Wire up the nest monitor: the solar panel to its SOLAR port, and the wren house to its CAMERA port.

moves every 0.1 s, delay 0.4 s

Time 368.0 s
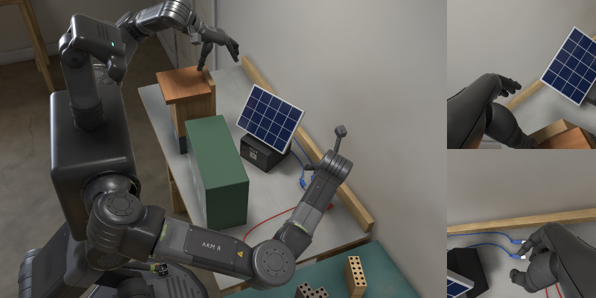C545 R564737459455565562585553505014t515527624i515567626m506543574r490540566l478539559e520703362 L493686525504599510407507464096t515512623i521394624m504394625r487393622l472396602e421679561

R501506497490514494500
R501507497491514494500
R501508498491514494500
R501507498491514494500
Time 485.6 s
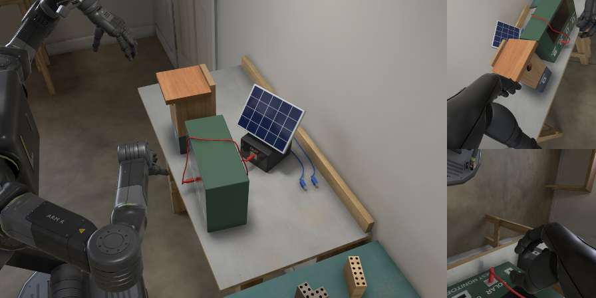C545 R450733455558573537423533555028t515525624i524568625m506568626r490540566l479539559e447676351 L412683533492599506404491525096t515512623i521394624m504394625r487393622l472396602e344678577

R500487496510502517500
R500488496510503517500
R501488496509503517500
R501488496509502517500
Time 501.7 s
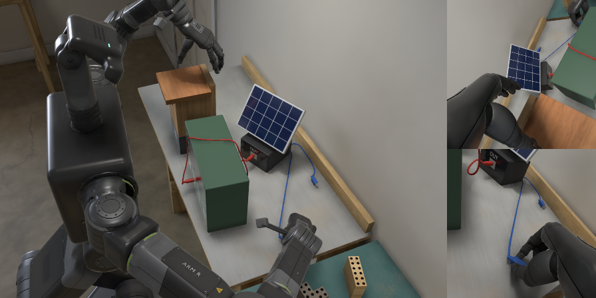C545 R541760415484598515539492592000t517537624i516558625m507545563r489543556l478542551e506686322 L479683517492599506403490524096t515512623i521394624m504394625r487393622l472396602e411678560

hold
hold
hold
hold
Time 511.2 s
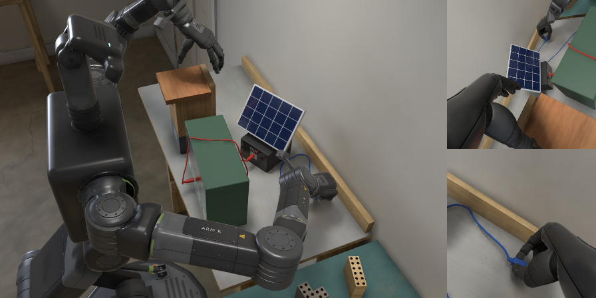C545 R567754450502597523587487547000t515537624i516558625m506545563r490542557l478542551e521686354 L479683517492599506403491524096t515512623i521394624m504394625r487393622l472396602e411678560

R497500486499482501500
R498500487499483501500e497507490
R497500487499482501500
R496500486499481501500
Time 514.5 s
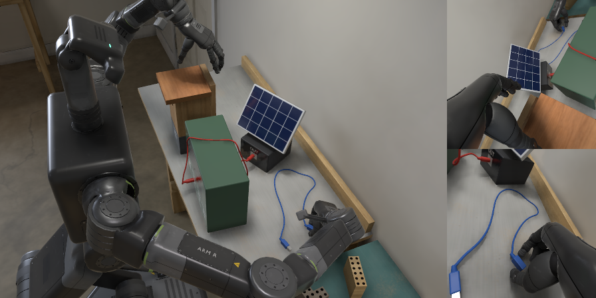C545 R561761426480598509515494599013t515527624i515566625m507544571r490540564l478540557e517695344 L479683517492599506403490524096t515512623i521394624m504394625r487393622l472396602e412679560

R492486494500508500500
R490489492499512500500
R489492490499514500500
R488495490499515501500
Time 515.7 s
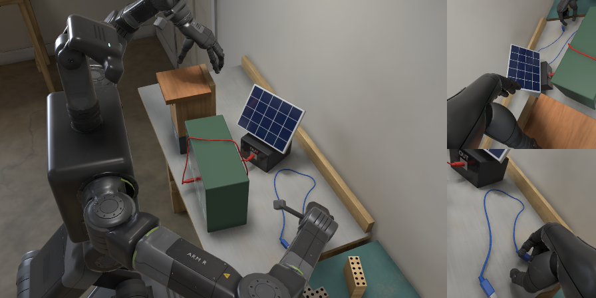C545 R551753419485598515554496584013t515527624i515567625m507544574r490540566l479539559e510680327 L479683517492599506403490524096t515512623i521394624m504394625r487393622l472396602e411678560

R485501491499517500500
R486503493500515500500
R490504495500510500500
R494504497500506500500
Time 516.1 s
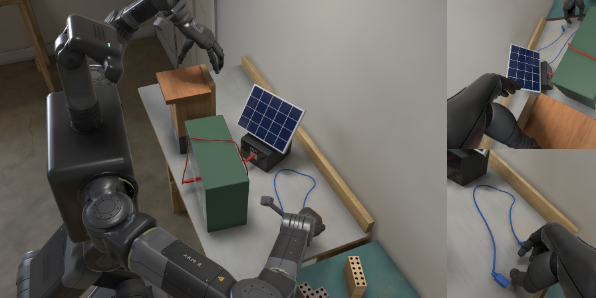C545 R545753416488598517574497567013t515527624i515567625m507544574r490540566l479539559e507679322 L479683517492599506403490524096t515512623i521394624m504394625r487393622l472396602e411678560

Re501499501
R499500500
hold
hold
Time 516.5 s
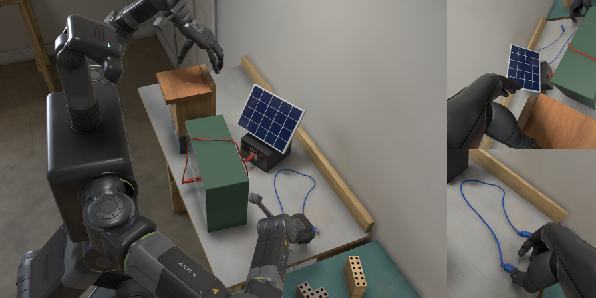C545 R541754413491598519584497555013t515527624i515567625m507544574r490540566l479539559e504682319 L479683517492599506403490524096t515512623i521394624m504394625r487393622l472396602e411678560

R498501499
R497502500
R496504500
R497505501
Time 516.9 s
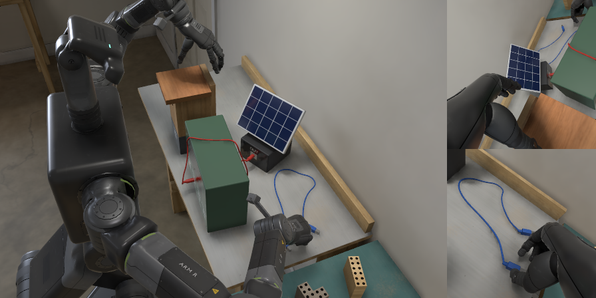C545 R541755414491598519584497554013t515527624i515567625m507544574r490540566l479539559e505682319 L479683517492599506403490524096t515512623i521394624m504394625r487393622l472396602e412679560

R498507500
R499507499
R500507499
R500506500
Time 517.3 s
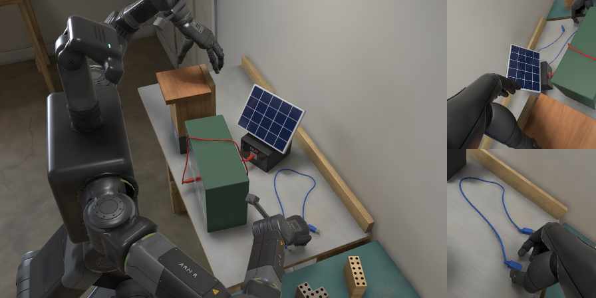C545 R539756414491598519584497554013t515527624i515567625m507544574r490540566l479539559e505683319 L479683517492599506403490524096t515512623i521394624m504394625r487393622l472396602e412679560

R500504500
R500502500
hold
hold
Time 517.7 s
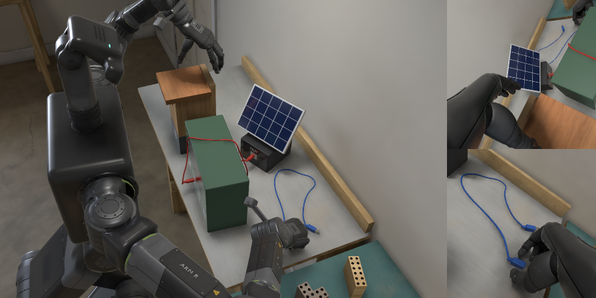C545 R539759414491598519584498554013t515527624i515567625m507544574r490540566l479539559e505684319 L479683517492599506403490524096t515512623i521394624m504394625r487393622l472396602e412679560

Rt500501500i500499500
Rt500504500i500496500
hold
Ri500496500
Rt500503500i500496500
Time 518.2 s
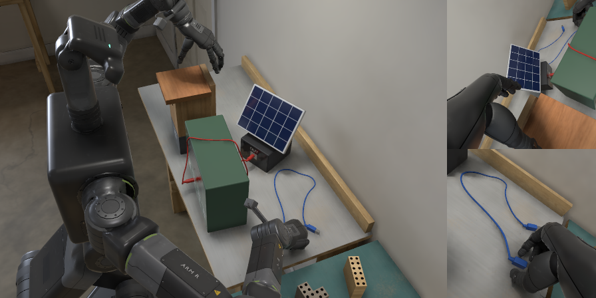C545 R539760414491598519584497554013t515527624i515567625m507544574r490540566l479539559e505685320 L479683517492599506403490524096t515512623i521394624m504394625r487393622l472396602e412679560

Ri501496500
Rt500503500i501496500
Rt500503500i501496500
Rt500503500i500496500
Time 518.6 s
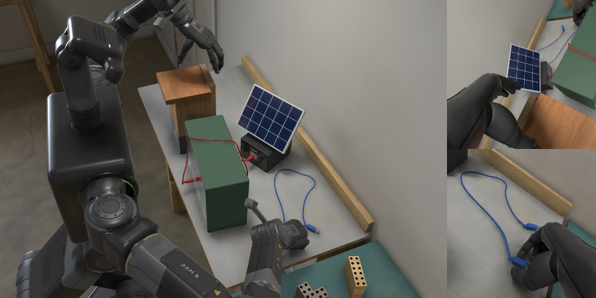C545 R539760414491598519584497554006t515532624i515562625m507544574r490540566l479539559e505685320 L479683517492599506403490524096t515512623i521394624m504394625r487393622l472396602e412679560

Rt500499500i499500500
Rt500504499i500495498r500500499
Rt501511497i502489496m500500497r500500497l500500498
Rt501515495i502486495l501500497
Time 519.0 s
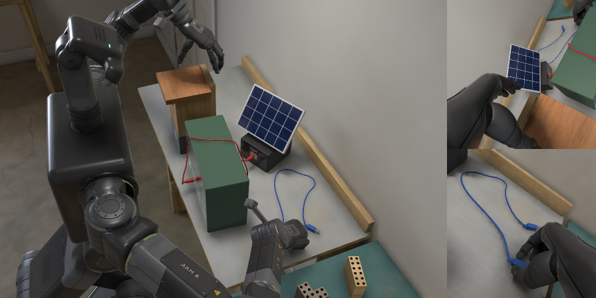C545 R539760414491598519584497554002t515534624i516559626m507544574r490540566l479539559e505685320 L479683517492599506403490524096t515512623i521394624m504394625r487393622l472396602e412679560

R499499499500498500500m500500497r500500497
R499498500500495500500t501515495i502486495m500500497r500500497l501501497
R500497500500492500500m500500497r500500497
R501497500500489500500m500500497r500500497l500500498
R501497500500486500500t502514495m500500497r500500497l500500498
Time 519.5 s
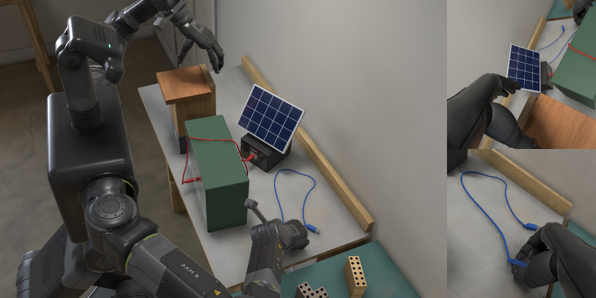C545 R539760414491598519584497554000t515535624i516557625m507544571r490540564l479539557e505685320 L479683517492599506403490524096t515512623i521394624m504394625r487393622l472396602e412679560

R501498500500484501500
R501499499500483500500m500500497r500501497l500501498
R502499499500483500500
R502499499500484500500m500500497e504495506
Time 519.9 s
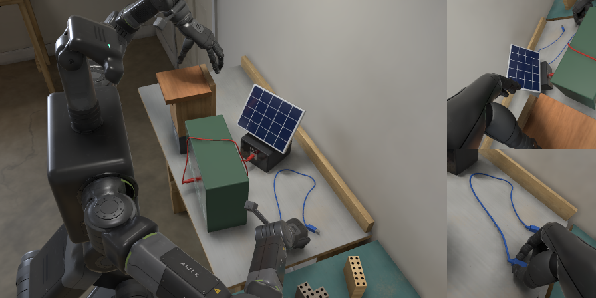C545 R539759414489598517577498564000t515535624i516557625m507544568r490540560l479539555e506681320 L479683517492599506403490524096t515512623i521394624m504394625r487393622l472396602e412679560

R501499500500484500500m500501498r499501499l500501499
R500500500500483500500
R500500500500482500500
R500499500500483500500r500501499l500501499
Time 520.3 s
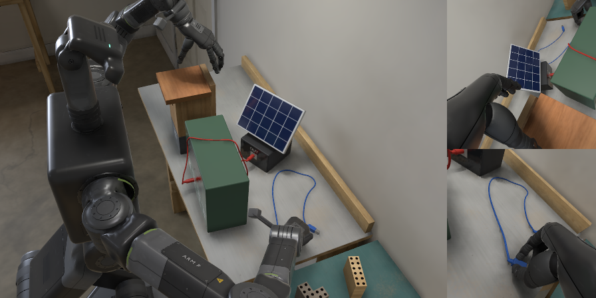C545 R540759413484598514559498581000t515536624i516557625m507544565r491541557l479540552e508676323 L479683517492599506403490524096t515512623i521394624m504394625r487393622l472396602e411679560

R500499500500483500500
R500499500500483500500
R500499501500483500500
R500501501501485500500
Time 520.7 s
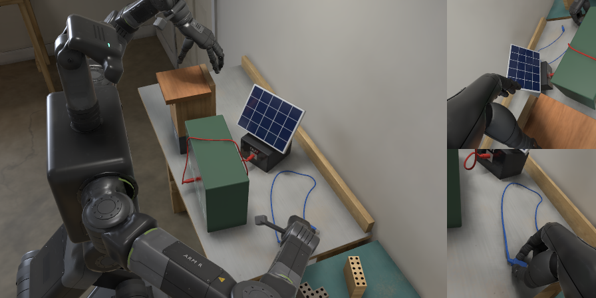C545 R540759413481598510538498592000t515536624i516557625m507545563r490541557l479541551e508681324 L479683517492599506403491524096t515512623i521394624m504394625r487393622l472396602e411678560

R500502500501488500500
R500502499500492500500
R500501500500495500500
hold
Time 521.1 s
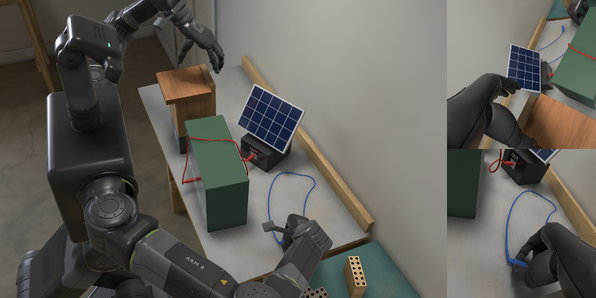C545 R540759414480598505515498599000t515536624i516557625m507545563r490542556l478542551e510685327 L479683517492599506403490524096t515512623i521394624m504394625r487393622l472396602e411678560

hold
Rt501511497i502489496r500501500
Rt500504499i500496499
R500501499t500499500i500501500r500499500
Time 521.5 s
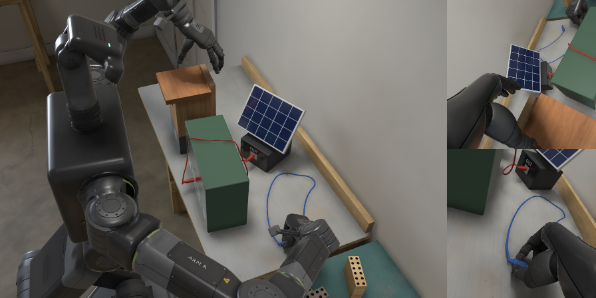C545 R540760414479598503505497600000t515536624i516557625m507545563r490542556l478542551e511687328 L479683517492599506403490524096t515512623i521394624m504394625r487393622l472396602e411678560

Rt500499500r500499500
Rt500498500i500502500
Rt500498500i500502500
hold
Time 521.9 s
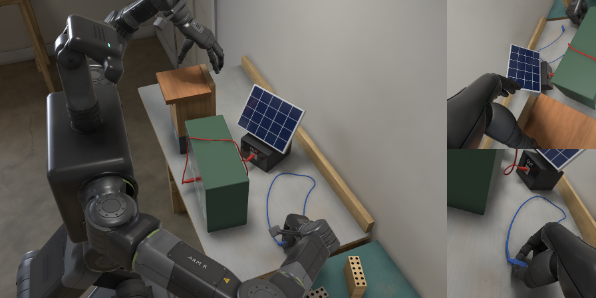C545 R540760414479598503505498600002t515535624i516557625m507545563r490543556l478542551e511687328 L479683517492599506403490524096t515512623i521394624m504394625r487393622l472396602e411678560

hold
Ri499502500m500498503r500500503l500498504
Rt500499500m500499503r500499503l500499503
R499499500500500499500m499499508r500499507l501498506
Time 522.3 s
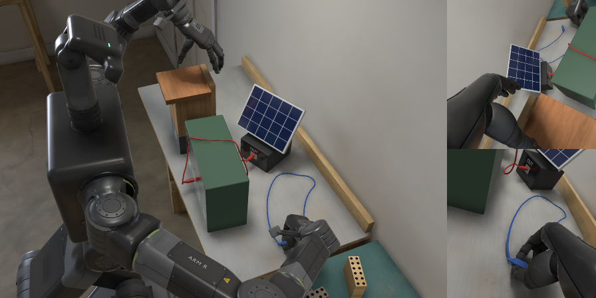C545 R540761413479598503505498600005t515532624i516560625m507545563r490542556l478542551e511687329 L479683517492599506403490524096t515512623i521394624m504394625r487393622l472396602e411678560

R499499499500500497500i500501500l500499503
R499498499499500494500m500500504l500500503e499492497
R498498499499500491500m500500502r500500502l500500502
R497498500499500489500m500500502r500500502
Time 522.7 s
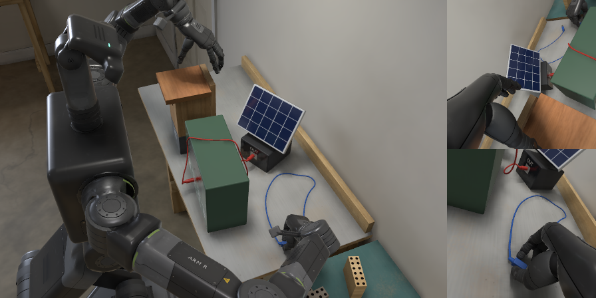C545 R540761414479598503505498600006t515532624i515562625m507544566r490541559l478541554e511687328 L479683517492599506403490524096t515512623i521394624m504394625r487393622l472396602e411678560

R497500500500500488500r500500502l501499502
R497499500500500487500m500500502r500500502
R497499499499500487500m500500502
R497499500499499487500l500500501
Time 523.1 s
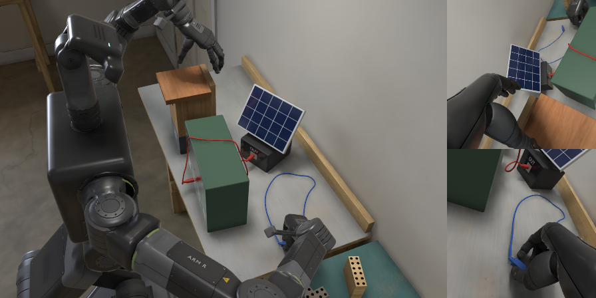C545 R540761413489599502504498600007t515531624i515563625m506543571r490541564l478540558e510684326 L479683517492599506403490524096t515512623i521394624m504394625r487393622l472396602e411678560

R497500500499499487500e499489498
R497500500499500487500
R497499500500500488500
R498500500500500488500
